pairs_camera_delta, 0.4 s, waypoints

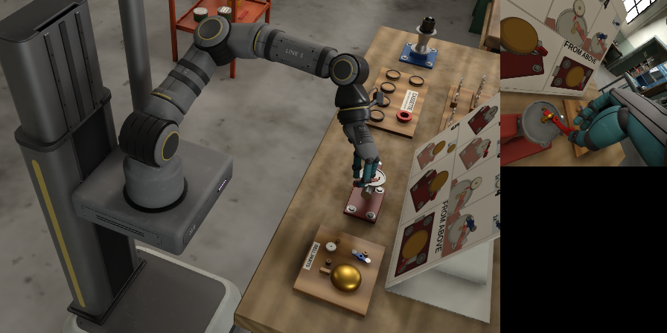R 222 23 1070, -8 78 62, 30 61 -74, 10, tips 13 27 105, 18 49 106, 3 50 105. Base. Camera 855, 4 -72 -70

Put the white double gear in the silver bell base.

position x=-41 y=+47 z=-55 rotation rx=+4.6 ry=-8.4 rz=-8.5 grip=+21 thumb thumb_x=+0 thumb_y=-9 thumb_z=+0 index index_x=+0 index_y=+13 index_z=+0 middle middle_x=+0 middle_y=+10 middle_z=+0 | base forward=+0 left=+0 turn_left=+0.0
